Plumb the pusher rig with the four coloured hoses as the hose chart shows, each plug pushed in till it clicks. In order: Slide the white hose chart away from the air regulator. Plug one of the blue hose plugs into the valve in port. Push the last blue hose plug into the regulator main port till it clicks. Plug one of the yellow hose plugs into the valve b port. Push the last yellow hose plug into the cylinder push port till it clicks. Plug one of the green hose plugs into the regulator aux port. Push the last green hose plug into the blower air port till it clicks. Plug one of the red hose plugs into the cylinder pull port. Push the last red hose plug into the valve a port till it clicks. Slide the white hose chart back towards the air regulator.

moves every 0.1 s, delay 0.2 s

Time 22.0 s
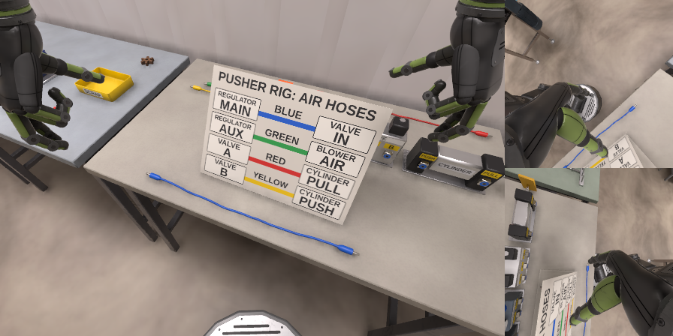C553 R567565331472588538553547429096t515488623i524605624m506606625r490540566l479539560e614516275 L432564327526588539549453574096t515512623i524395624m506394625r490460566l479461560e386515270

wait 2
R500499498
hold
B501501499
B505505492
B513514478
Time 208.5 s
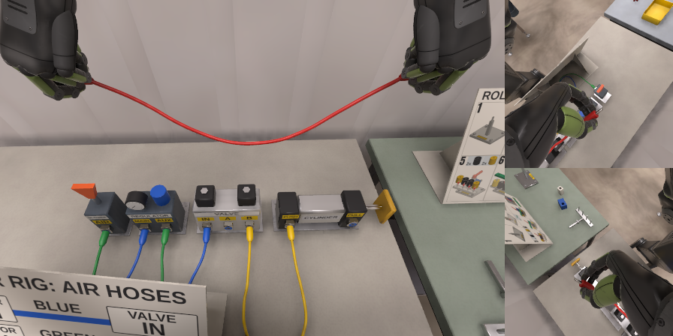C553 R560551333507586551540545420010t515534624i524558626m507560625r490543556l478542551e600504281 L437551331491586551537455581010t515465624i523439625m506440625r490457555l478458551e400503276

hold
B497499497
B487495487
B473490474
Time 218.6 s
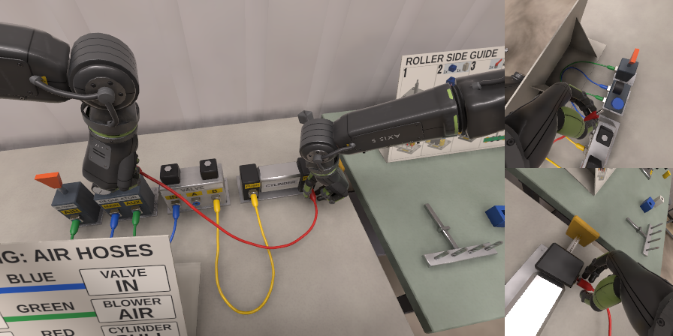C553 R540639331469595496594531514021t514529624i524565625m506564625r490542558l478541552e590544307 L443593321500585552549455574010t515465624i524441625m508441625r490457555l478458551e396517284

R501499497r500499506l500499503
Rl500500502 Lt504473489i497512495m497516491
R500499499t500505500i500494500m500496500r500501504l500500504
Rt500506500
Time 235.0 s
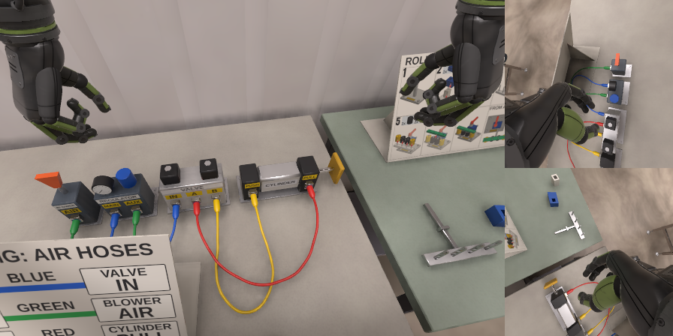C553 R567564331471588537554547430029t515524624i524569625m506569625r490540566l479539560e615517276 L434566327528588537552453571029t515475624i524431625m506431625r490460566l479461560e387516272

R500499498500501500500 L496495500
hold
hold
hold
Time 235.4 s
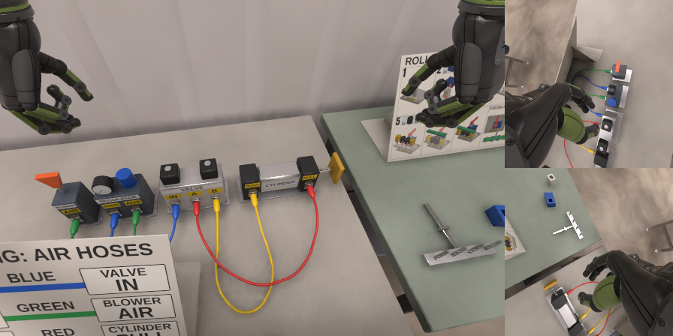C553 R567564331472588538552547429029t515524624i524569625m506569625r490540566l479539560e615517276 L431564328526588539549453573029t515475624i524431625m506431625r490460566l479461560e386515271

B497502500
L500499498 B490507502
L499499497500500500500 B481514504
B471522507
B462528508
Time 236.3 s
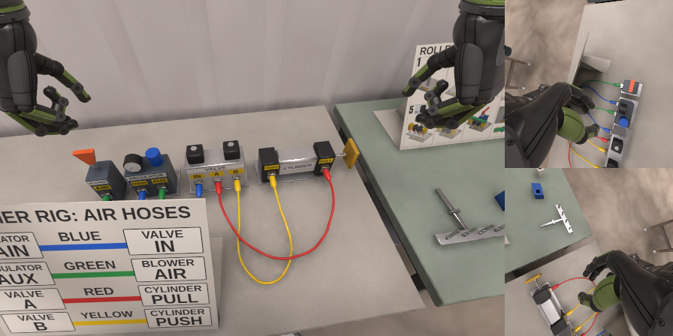C553 R566563330472588538552547429029t515524624i524569625m506569625r490540566l479539560e615517275 L431564327526588539549453573029t515475624i524431625m506431625r490460566l479461560e386515270

R501500500 B453535510
B457533510
B463528509
B471522506
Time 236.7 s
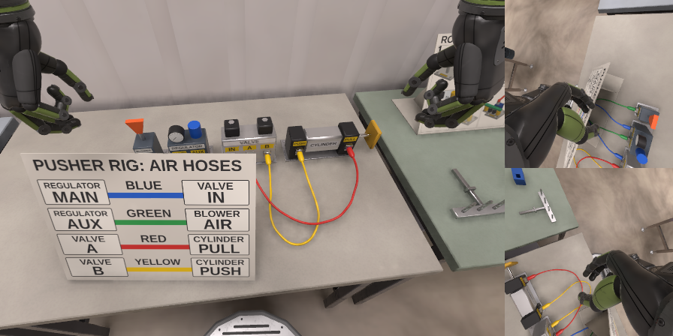C553 R567564331472588538552547429029t515524624i524569625m506569625r490540566l479539560e613517274 L432564328526588539549453573029t515475624i524431625m506431625r490460566l479461560e385515269

B481514504
B490507502
hold
hold
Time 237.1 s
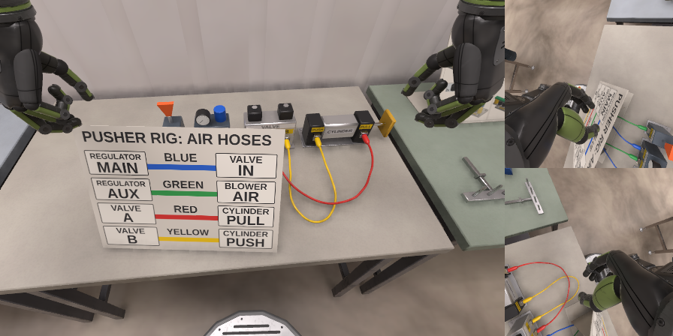C553 R567563331473588538552547429029t515524624i524569625m506569625r490540566l479539560e616518277 L432564328527588539549452573029t515475624i524431625m506431625r490460566l479461560e388515273

hold
hold
hold
hold
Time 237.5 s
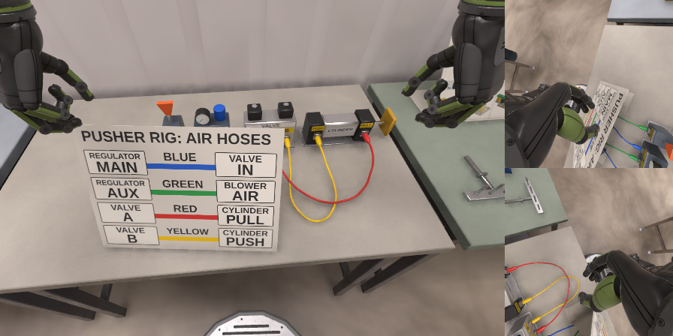C553 R567564331472588538552547429029t515524624i524569625m506569625r490540566l479539560e614517275 L431564328526588539549453574029t515475624i524431625m506431625r490460566l479461560e385515270

hold
hold
R498502498501498501500 L499501499501502499500
R493504495502495503500 L496504496502505497500
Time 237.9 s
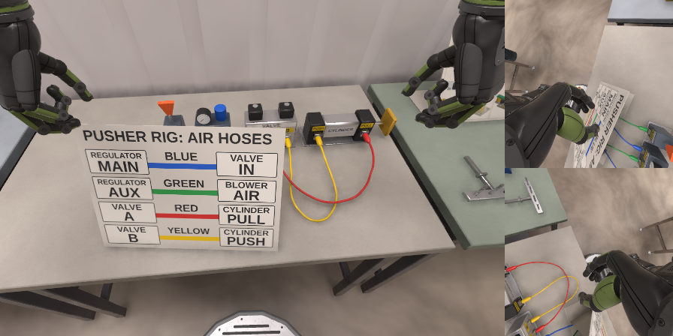C553 R567564331472588538552547429029t515524624i524569625m506569625r490540566l479539560e615517276 L431564328526588539549453573029t515475624i524431625m506431625r490460566l479461560e386515271

R486507491503492505500 L492508493503509495500
R480511488503489508500 L489511490504513493500
R474516486504485511500 L485516488504517489500
R469520484504481513500 L483520488504520487500
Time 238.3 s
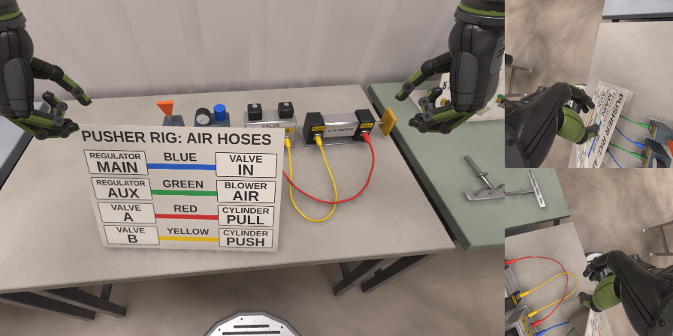C553 R560567327461584537556554437029t515524624i524569625m506569625r490540566l479539560e617520274 L429567325538584539554446564029t515475624i524431625m506431625r490460566l479461560e380521265

R466522482503479515500 L481523488504522485500
R464523482502479516500 L481523488503523484500
R464523483501480516500e503514504 L481523488501523485500
R464524483500480516500e500512507 L482524488500523485500
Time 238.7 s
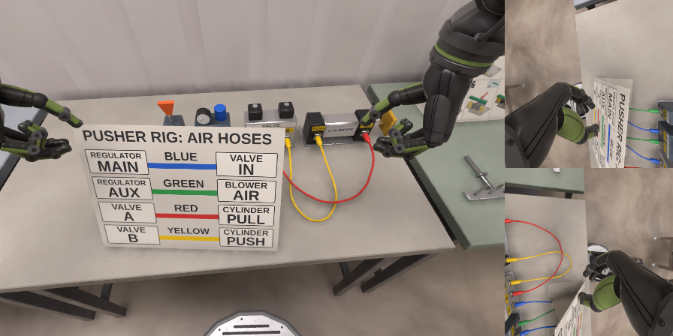C553 R547575321438573528559567455029t515524624i524569625m506569625r490540566l479539560e621528274 L423576321563573528558432545029t515475624i524431625m506431625r490460566l479461560e370537253

R465526483498481516500 L484525487498522485500
R466528483497482515500 L485527487497520487500
R471531484497485512500 L490531487497516490500
R475536483497489509500 L495536486498512492500
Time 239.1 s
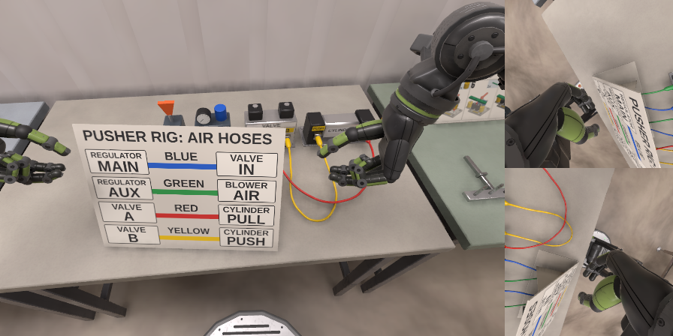C553 R530586313417556506552580471029t515524624i524569625m506569625r490540566l479539560e620534279 L416586315583556503553420527029t515475624i524431625m506431625r490460566l479461560e368545247

R480541483498493506500 L500540484498508495500
R485544484499496503500e491516516 L504544483499505497500
R489548484e489516516 L508547483
R491550485e488519516 L509549484
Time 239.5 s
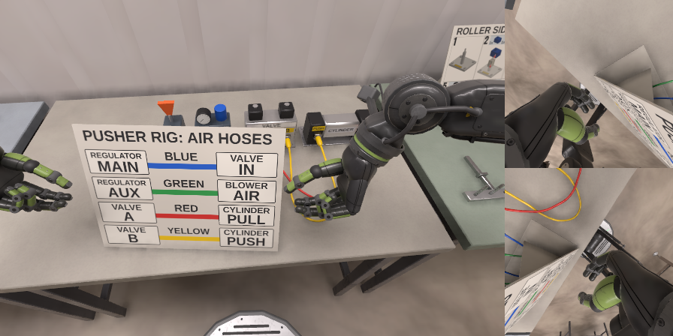C553 R519603306411546492546585476029t515524624i524569625m506569625r490540566l479539560e616542286 L414603308588546486548415522029t515475624i524431625m506431625r490460566l479461560e368549245

R493550487500500500500e488523515 L509549485
R494546490e488522514 L508545488
R496539492 L506538491
R498530494e495510504 L504529494e501509508
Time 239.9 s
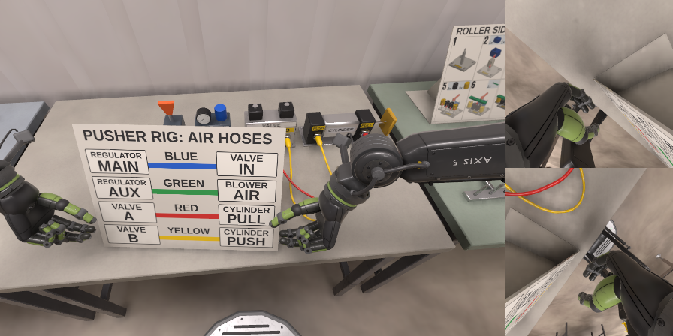C553 R514625300411545490546585476029t515524624i524569625m506569625r490540566l479539560e611551293 L418625302588545485547414521029t515475624i524431625m506431625r490460566l479461560e368552247

R500520497e493511505 L502520496
R500513498e495510503 L501513498
R500506499e498503502 L501505500
Le501503499
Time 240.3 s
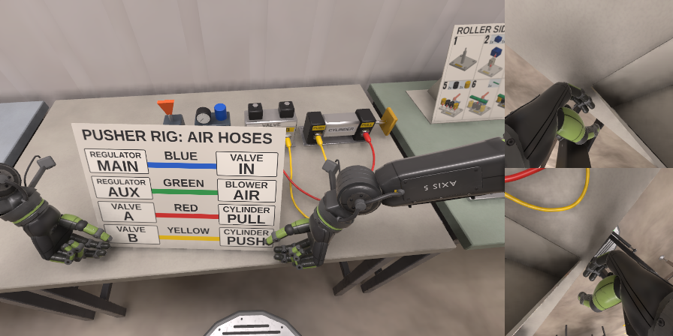C553 R513637298411545490546585476029t515524624i524569625m506569625r490540566l479539560e608557296 L419637300588545486547414521029t515475624i524431625m506431625r490460566l479461560e368554250

hold
hold
R501499502 L501498501
R501499505 L501498503
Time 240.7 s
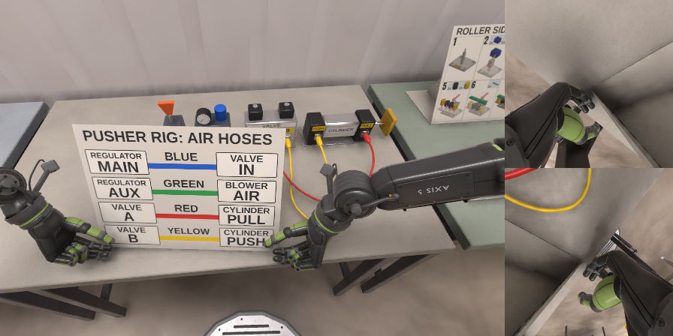C553 R513638298411545490546585476029t515524624i524569625m506569625r490540566l479539560e608557296 L419638300588545486547415521029t515475624i524431625m506431625r490460566l479461560e368555249

R500499508 L500498507
R499499512500499500500 L499499510500499500500
R499499515 L499499511
R499499516500499500500 L500499512500499500500
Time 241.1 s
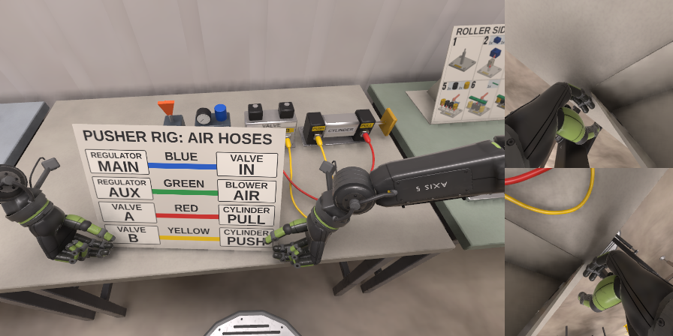C553 R513638302412546490547585476029t515524624i524569625m506569625r490540566l479539560e607557297 L418638304588545486547415522029t515475624i524431625m506431625r490460566l479461560e369555252

R499499517500499501500 L499499513
R499499517 L499499513500499500500
R499499518500499500500 L499498514
R499499518 L499498514500499501500
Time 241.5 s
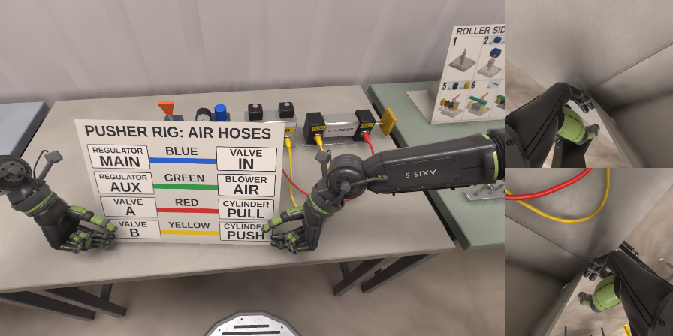C553 R512638308412545488547585477029t515524624i523569625m506569625r490540566l479539560e605558298 L418638309588545487547415522029t515475624i524431625m506431625r490460566l479461560e370555257

R499499517500499500500 L499499513500498501500
R499499516 L499499512
R499499513501499500500 L500499510
R499499510 L500499508
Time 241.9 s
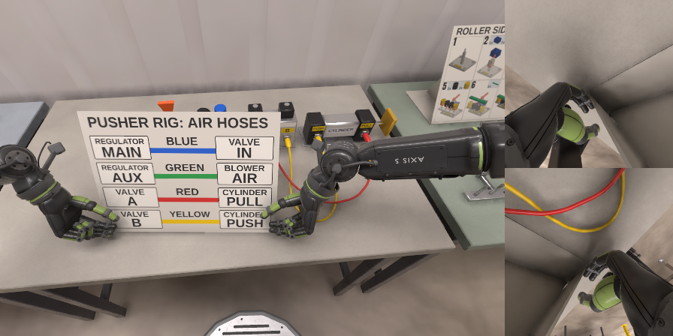C553 R511638316412545487547585477029t515524624i523569625m506569625r490540566l479539560e603559300 L417638315588545489547415524029t515475624i524431625m506431625r490460566l479461560e372555262

R500499505i501500500
R501499501500500501500 L501499499
R501499496 L502498495
R501499494 L502498493500499500500
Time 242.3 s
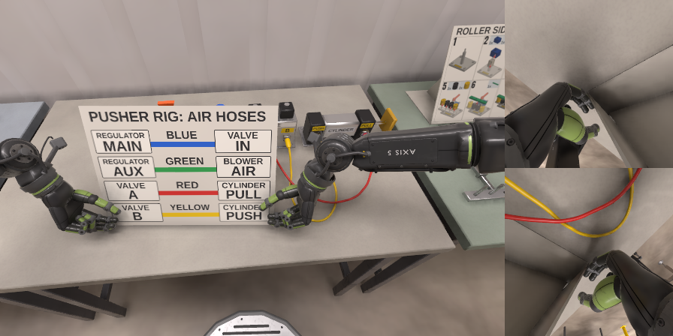C553 R511638320412546486548585478029t515524624i523569625m506569625r490540566l479539560e602559301 L417638318588546489547415524029t515475624i524431625m506431625r490460566l479461560e373555263

R502499493e500497500 L501499492
R502499493 L501499492
R501499494 L501499494
R501500496 L501499497
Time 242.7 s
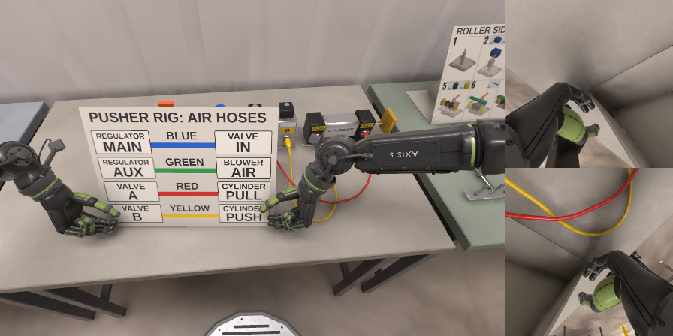C553 R511638317412545486547585478029t515524624i524569625m506569625r490540566l479539560e602558300 L417638315588545490547415524029t515475624i524431625m506431625r490460566l479461560e371555261

L501499498
hold
hold
Ri499500500
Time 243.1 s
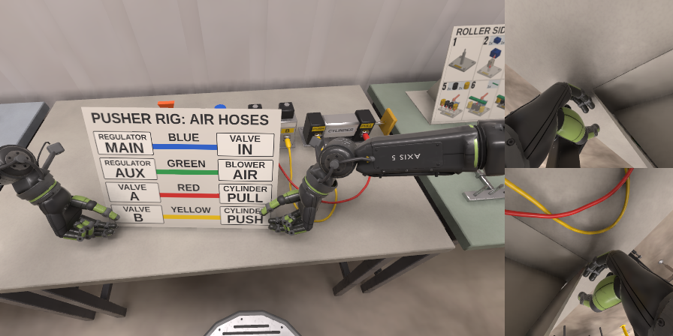C553 R511638316412545486547585478029t515524624i523569625m506569625r490540566l479539560e603558300 L417638314588545490547415524029t515475624i524431625m506431625r490460566l479461560e371555260

hold
hold
L502498500
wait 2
Ri501500501
hold
R501497497 L501497497
R501495495 L501495495
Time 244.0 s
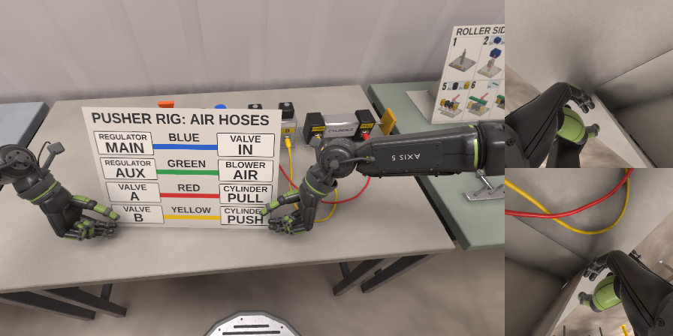C553 R511638316412545486547585478029t515524624i524569626m506569625r490540566l479539560e603558300 L417638314588545490547415524029t515475624i524431625m506431625r490460566l479461560e371555260

R501489493i500500499 L500489494
R502481494 L499481494
R504471496500499500500 L498470496
R506461500 L496461500
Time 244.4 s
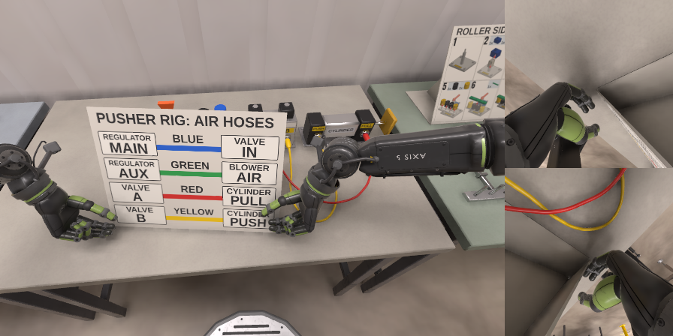C553 R512632314412545486547585478029t515524624i524569625m506569625r490540566l479539560e605556299 L417632312588546490547415524029t515475624i524431625m506431625r490460566l479461560e370554256

R508454504 L494454505
R509450509e507475492 L493450510
R510450513500500500500t500488500i500512500m500512500 L493449513t500512500i500488500m500488500
R511449515501501499500t500478500i500522500m500522500e503488494 L493448515501500500500t500522500i500478500m500478500e502487506
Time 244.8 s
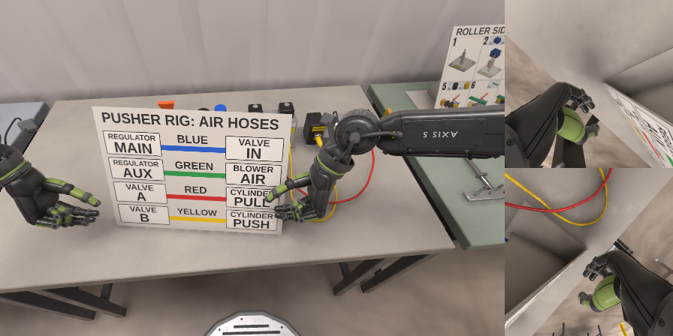C553 R514615317412545486547585478029t515524624i524569625m506569625r490540566l479539560e609546295 L414615314588546490547415524029t515475624i524431625m506431625r490460566l479461560e369551252

R515452513501503498500e507479490 L496451513501497502500e503485504
R521456510502506496500 L501455511502494504500
R527460508503510493500 L507460508502490507500
R532466505503514490500t500499500 L512464506503486511500
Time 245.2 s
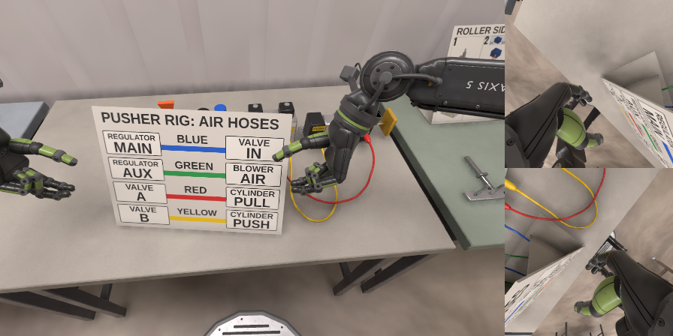C553 R521594323413549492550584477071t515504625i524590625m506590625r490540566l479539560e612537290 L412594320587549495548416525071t515496624i524410625m506410625r490460566l479461560e369546253

R537470504503517487500 L517468505503483513500
R541472504503520485500 L521471504502480515500
R542474504501522483500e505481483 L523474504500478516500
R541475504499523483500e501481487 L524474505499477516500
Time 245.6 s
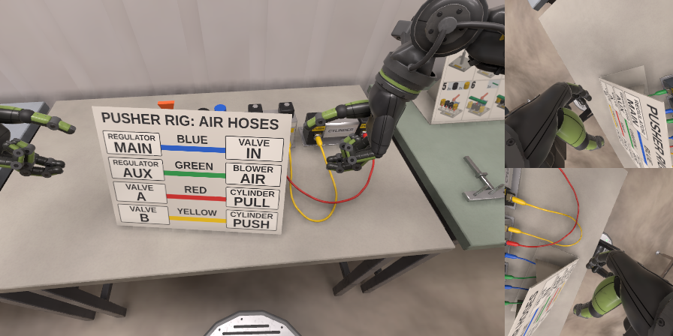C553 R537580327425564515557575467073t515503625i524591625m506591625r490540566l479539560e617529281 L418580324574565518556425535073t515497624i524409625m506410625r490460566l479461560e370542254

R540476505498523483500e498482491 L524474505497477516500e516470527
R539477506497523484500e496484494 L523475504496478515500e521467529
R536478505496521486500e494485498 L521477504495480513500
R530481504496517488500 L517481503495482511500
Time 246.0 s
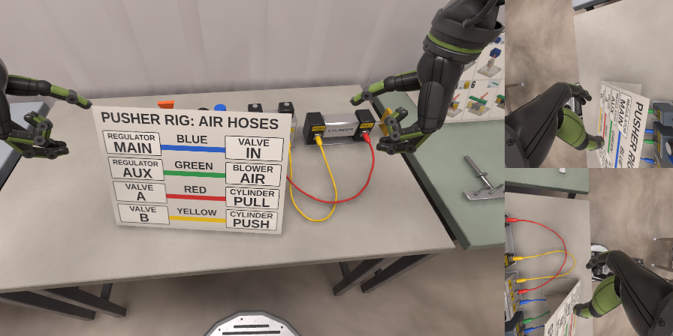C553 R556570329451580535558559445073t515503625i524591625m506591625r490540566l479539560e617521276 L427570327547581536557441557073t515497624i524409625m506410625r490460566l479461560e377529265

R522486503497513491500 L512486502496487508500
R513492501497509494500 L508491501498492505500
R507494500498505496500 L504494500499495503500
hold
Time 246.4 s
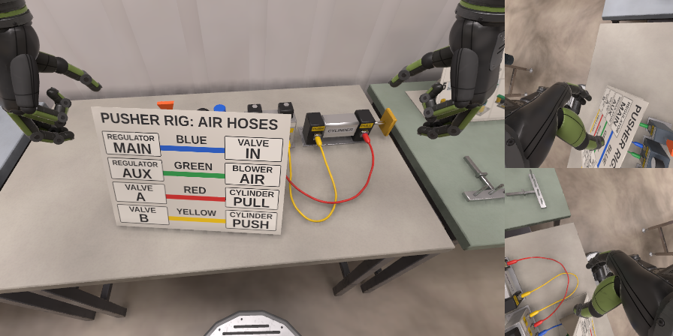C553 R567564331471588538552547429073t515503625i524591625m506591625r490540566l479539560e615518275 L432564329527588539550453572073t515497624i524409625m506410625r490460566l479461560e384521273

hold
hold
hold
hold
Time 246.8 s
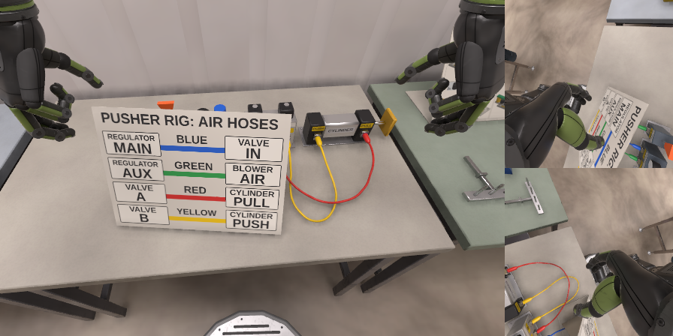C553 R567564331472588538552547429073t515503625i524591625m506591625r490540566l479539560e615517276 L432564329526588539550453573073t515497624i524409625m506410625r490460566l479461560e385520274

hold
R499499499 L499500499
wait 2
R500499499
hold
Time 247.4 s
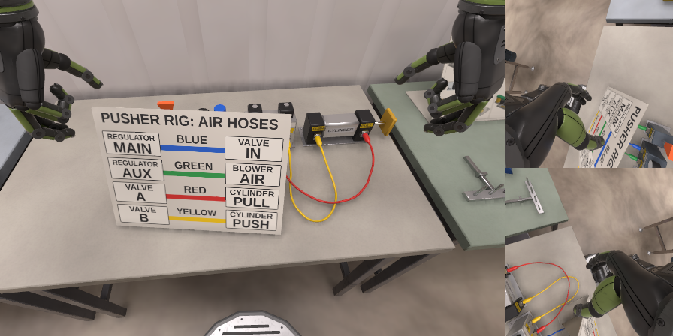C553 R567564331472588538552547429073t515503625i524591625m506591625r490540566l479539560e615517276 L432564329526588539550453573073t515497624i524409625m506410625r490460566l479461560e385520274

hold
hold
hold
hold
